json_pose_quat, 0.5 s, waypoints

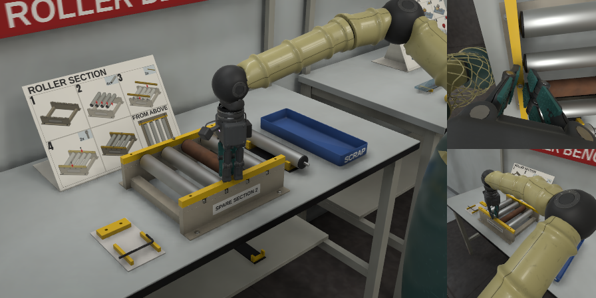R 556 316 116, 0 0 -100, 98 -18 0, 18. Camera -443 853 783, 78 -41 -47, -46 -89 -1
{"arm": {"position": [0.556, 0.316, 0.116], "rotation": [0.001, -0.769, -0.639, 0.000], "gripper": 0.018}}

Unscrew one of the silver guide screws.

{"arm": {"position": [0.566, 0.308, 0.115], "rotation": [0.001, -0.991, -0.133, 0.000]}}
